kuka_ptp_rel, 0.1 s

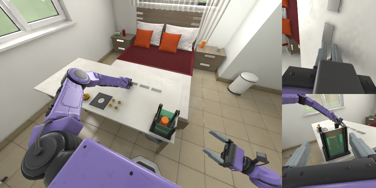R joints 124 111 24 121 151 65 -136, 356 -227 189, 28 96 4, 96 -28 0, 94. L joints 95 42 40 71 -132 -16 -2, 697 381 26, 70 2 -71, -71 -3 -70, 14. Torso joints 758. Base. Camera 120 30 689, 58 25 -77, 39 -92 0

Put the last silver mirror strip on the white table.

L: PTP_REL {A1 0.06, A2 0.55, A3 0.37, A4 0.77, A5 -0.54, A6 -0.54, A7 0.33}
